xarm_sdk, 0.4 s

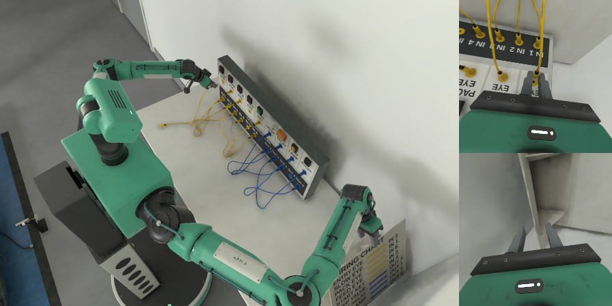R 571 -652 1093, 11 -51 -85, 11 86 -50, 44. L 696 350 994, 64 -9 -77, 14 99 0, 13. Base. Camera -26 -627 2127, 37 43 -82, 77 -64 0
right.set_servo_cartesian([570.8, -651.6, 1092.7, -149.6, 8.4, 177.8])
right.set_gripper_position(337)
left.set_servo_cartesian([696.0, 349.9, 994.3, 179.8, 39.9, 172.0])
left.set_gripper_position(98)
base.move(0.0, 0.0, 0.0)

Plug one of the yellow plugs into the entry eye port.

right.set_servo_cartesian([570.3, -651.4, 1093.1, -149.6, 8.4, 177.8])
left.set_servo_cartesian([700.1, 349.5, 994.2, 179.7, 40.1, 171.9])
left.set_gripper_position(3)
